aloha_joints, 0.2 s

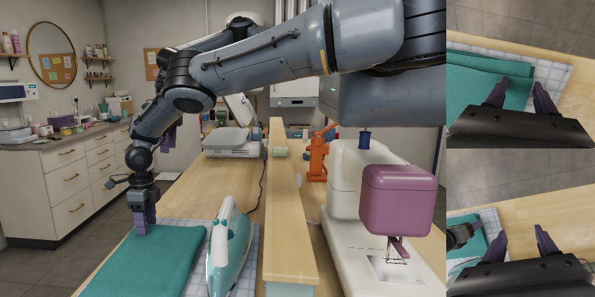R joints 112 35 -125 92 -64 13 -35, 560 -255 224, 9 0 -100, 0 -100 0, 58. L joints 81 -16 -127 38 -61 21 -28, 562 -39 44, 0 0 -100, 0 -100 0, 53. Torso joints 628. Base. Camera 209 637 452, 17 -95 -25, -99 -16 -3
[1.421, -0.280, -2.219, 0.659, -1.060, 0.366, -0.487, 0.56, 1.951, 0.614, -2.186, 1.597, -1.120, 0.223, -0.612, 0.61, 0.628, 0.000, 0.000, 0.000]

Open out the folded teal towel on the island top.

[1.413, -0.286, -2.226, 0.647, -1.056, 0.369, -0.489, 0.53, 1.950, 0.615, -2.186, 1.598, -1.120, 0.223, -0.612, 0.61, 0.628, 0.000, 0.000, 0.000]
